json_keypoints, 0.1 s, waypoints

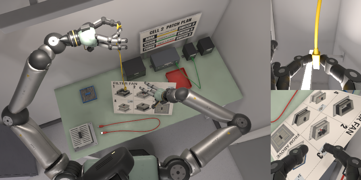R 499 -190 301, 29 37 -88, 61 64 47, 28, tips 0 -23 145, 23 102 129, 0 22 147, -23 98 133. L 596 -32 896, 27 -96 -9, 96 27 1, 9, tips 0 15 145, 23 -76 146, 0 -12 146, -23 -77 146. Base. Camera 86 -92 1620, 33 1 -94, -6 -100 -3
{"right": {"points": [464.8, -235.2, 406.9, 484.6, -205.7, 289.9, 513.5, -175.0, 312.1], "thumb": [0.0, -23.5, 144.9], "index": [23.0, 102.5, 129.3], "middle": [0.0, 21.9, 146.7], "ring": [-23.0, 97.8, 133.3]}, "left": {"points": [563.4, 83.2, 907.2, 610.1, -27.8, 896.4, 582.0, -35.7, 896.3], "thumb": [0.0, 15.1, 144.5], "index": [23.0, -76.4, 145.7], "middle": [0.0, -11.8, 145.7], "ring": [-23.0, -76.5, 145.6]}, "base": [0.0, 0.0, 0.000]}

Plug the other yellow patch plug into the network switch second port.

{"right": {"points": [470.2, -229.4, 412.3, 480.8, -180.3, 300.6, 518.0, -159.8, 323.6], "thumb": [0.0, -23.9, 145.0], "index": [23.0, 102.9, 129.2], "middle": [0.0, 22.2, 146.9], "ring": [-23.0, 103.3, 128.4]}, "left": {"points": [563.0, 82.0, 907.2, 605.6, -30.1, 896.2, 586.2, -35.7, 896.1], "thumb": [0.0, 4.7, 140.2], "index": [23.0, -77.4, 145.7], "middle": [0.0, 3.7, 138.5], "ring": [-23.0, -76.9, 145.9]}, "base": [0.5, -0.4, 0.000]}
